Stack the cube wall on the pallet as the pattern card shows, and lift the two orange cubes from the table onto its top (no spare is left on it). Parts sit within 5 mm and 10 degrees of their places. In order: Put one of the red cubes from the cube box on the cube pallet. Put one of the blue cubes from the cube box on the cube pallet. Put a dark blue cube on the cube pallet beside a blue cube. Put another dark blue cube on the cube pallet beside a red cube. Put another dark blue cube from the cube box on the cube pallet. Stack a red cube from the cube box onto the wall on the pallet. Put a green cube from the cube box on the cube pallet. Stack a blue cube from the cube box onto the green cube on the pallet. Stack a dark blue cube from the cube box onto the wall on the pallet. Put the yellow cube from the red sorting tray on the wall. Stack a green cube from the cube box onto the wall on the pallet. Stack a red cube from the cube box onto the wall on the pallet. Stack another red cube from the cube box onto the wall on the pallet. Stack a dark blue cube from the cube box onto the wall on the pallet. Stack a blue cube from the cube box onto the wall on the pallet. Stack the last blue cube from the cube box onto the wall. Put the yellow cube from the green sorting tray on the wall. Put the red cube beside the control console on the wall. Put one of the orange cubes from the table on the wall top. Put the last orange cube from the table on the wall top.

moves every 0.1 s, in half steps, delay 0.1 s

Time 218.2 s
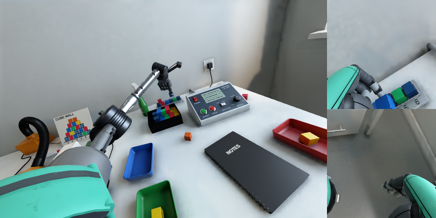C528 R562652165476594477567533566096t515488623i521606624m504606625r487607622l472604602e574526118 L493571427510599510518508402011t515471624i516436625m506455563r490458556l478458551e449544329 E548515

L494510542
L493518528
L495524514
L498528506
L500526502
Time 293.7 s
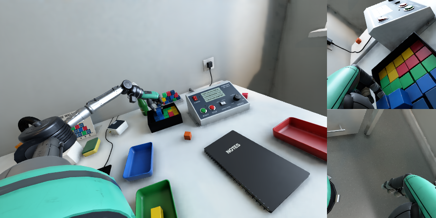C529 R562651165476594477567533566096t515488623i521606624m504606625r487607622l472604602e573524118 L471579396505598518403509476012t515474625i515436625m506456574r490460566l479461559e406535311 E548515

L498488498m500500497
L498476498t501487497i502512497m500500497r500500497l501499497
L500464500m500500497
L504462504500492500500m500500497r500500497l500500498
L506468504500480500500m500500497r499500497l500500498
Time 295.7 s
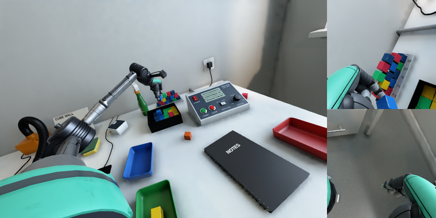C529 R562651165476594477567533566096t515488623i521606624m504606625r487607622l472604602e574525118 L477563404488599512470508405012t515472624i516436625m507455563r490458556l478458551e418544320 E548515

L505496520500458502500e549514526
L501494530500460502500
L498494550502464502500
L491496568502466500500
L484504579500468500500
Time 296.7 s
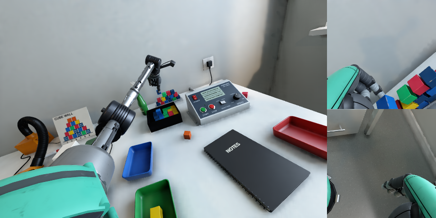C529 R561650164476594477567533566096t515488623i521606624m504606625r487607622l472604602e573524118 L474563429483598504519507402011t515472624i516436625m507455563r490458556l478458551e452541329 E548515

L500514510
L502512502
hold
hold
hold
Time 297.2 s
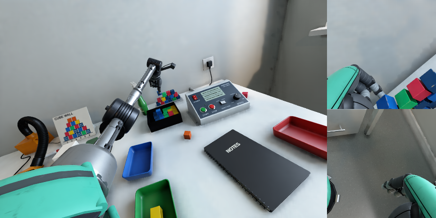C529 R561650164476594477567533566096t515488623i521606624m504606625r487607622l472604602e573524118 L474566431483598505519508402011t515472624i515436626m507455563r490457556l478458551e452542329 E548515

L498502500504502500500
L498504498506504500500
L498510498
L500514498
L500516498
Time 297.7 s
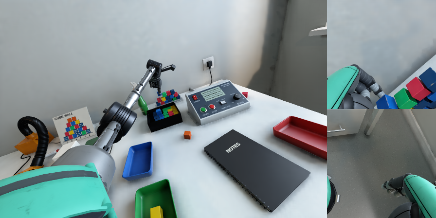C529 R561650164476594477567533566096t515488623i521606624m504606625r487607622l472604602e573524118 L474568431483598508517511402011t516472624i515436626m507455563r490457556l478458551e449544329 E548515

L498516500
L498516500
L498514500
L500510500
L500506500
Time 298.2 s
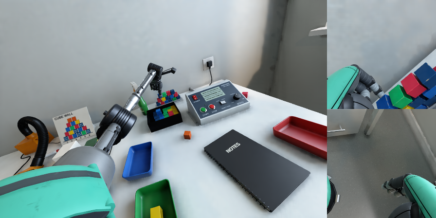C529 R561650164476594477567533566096t515488623i521606624m504606625r487607622l472604602e573524118 L473572430483598508517511402011t516472624i515436626m507455563r490457556l478458551e448546328 E548515

hold
hold
Lt501491498i501510497
Lt500497499i500503499
Lt500501500i500499500
Lt500501500i500499500
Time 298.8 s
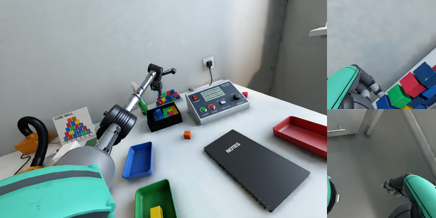C529 R561650164476594477567533566096t515488623i521606624m504606625r487607622l472604602e573524118 L474572430483598508517511402012t515472624i515435626m507455563r490457556l478458551e448546328 E548515

Lt500502500i500498500
Lt500502500i500498500
Lt500505500i500494500m500500502r500501501l500501501
Li500495500m500501505r500503503
Lt500502501m500502507r500502506l501502505
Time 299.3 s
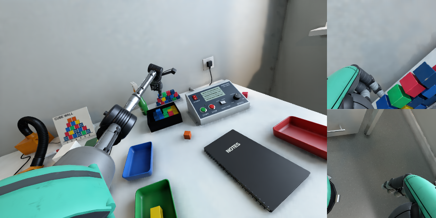C529 R561650164476594477567533566096t515488623i521606624m504606625r487607622l472604602e573524118 L474572430483598508517511402018t515476624i515431626m507455564r490458557l478459551e448546328 E548515

Lm500501508r500501506l501501504
Lr500500503l501502504
L500492500m500500502r500500502l501502503
L500480498i500501500m500500502r500500502l501501503
L500464494l500500502
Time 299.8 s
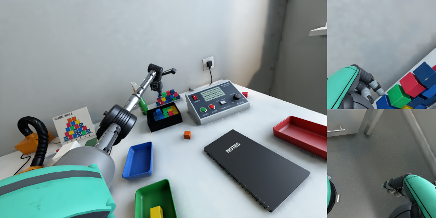C529 R561650164476594477567533566096t515488623i521606624m504606625r487607622l472604602e573524118 L473572430483598508517511402020t515477625i515428626m507457573r490460562l479462556e448546328 E548515

L499454488500500498500r500500502
L497460470500502496500r500500502l500499501
L496476448500502492500
L493488430500502490500
L492492422501504488500l500500501e405504470
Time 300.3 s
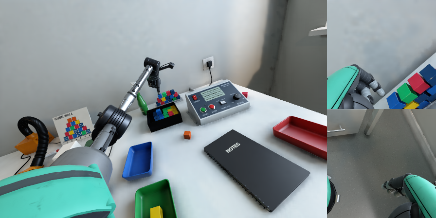C529 R561650164476594477567533566096t515488623i521606624m504606625r487607622l472604602e573524118 L473563423487599509516511402019t515477625i515429626m507457574r490460566l479461559e437547326 E548515

L492496420499504488500
L490496419499504486500
L490500419499504486500
L490498421499504486500
L491502426499504488500
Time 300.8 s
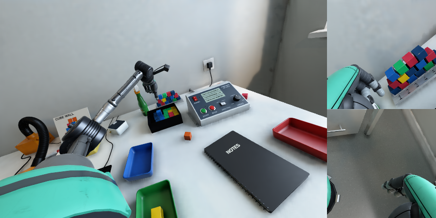C529 R562651165476594477567533566096t515488623i521606624m504606625r487607622l472604602e574525118 L471563404497599510514510402019t515477625i515429626m507457574r490460566l479461560e414542317 E548515

L493506430499504488500
L496518448
L498528466
L501534480498500498500
L501532484
